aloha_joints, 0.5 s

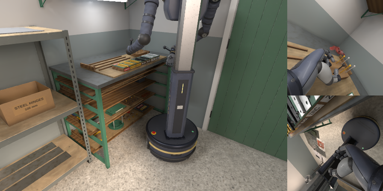R joints 30 10 -84 59 99 -77 40, 178 46 896, -97 21 8, -1 32 -95, 45, tips 15 17 124, 21 77 125, 4 77 125, -12 78 122, -27 80 109. L joints -23 11 20 83 135 -33 -42, 426 353 967, 71 -68 -19, -69 -72 -3, 14, tips 17 -26 107, 17 -67 108, 7 -44 74, -10 -40 66, -21 -39 60. Torso joints 935. Base. Camera -1298 386 1314, 88 -6 -46, -7 -100 1
[-0.395, 0.197, 0.354, 1.447, 2.348, -0.571, -0.725, 0.15, 0.017, -0.026, 0.107, 0.017, -0.067, 0.108, 0.007, -0.044, 0.074, -0.010, -0.040, 0.066, -0.021, -0.039, 0.060, 0.522, 0.177, -1.475, 1.037, 1.726, -1.341, 0.691, 0.47, 0.015, 0.017, 0.124, 0.021, 0.077, 0.125, 0.004, 0.077, 0.125, -0.012, 0.078, 0.122, -0.027, 0.080, 0.109, 0.935, 0.000, 0.000, 0.000]

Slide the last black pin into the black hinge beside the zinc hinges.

[-0.268, 0.098, 0.350, 1.330, 2.389, -0.585, -0.807, 0.15, 0.017, -0.026, 0.106, 0.017, -0.067, 0.108, 0.007, -0.044, 0.074, -0.010, -0.040, 0.066, -0.021, -0.039, 0.060, 0.522, 0.175, -1.475, 1.034, 1.726, -1.341, 0.690, 0.47, 0.015, 0.016, 0.124, 0.021, 0.078, 0.126, 0.004, 0.076, 0.125, -0.012, 0.077, 0.122, -0.027, 0.080, 0.109, 0.935, 0.000, 0.000, 0.000]
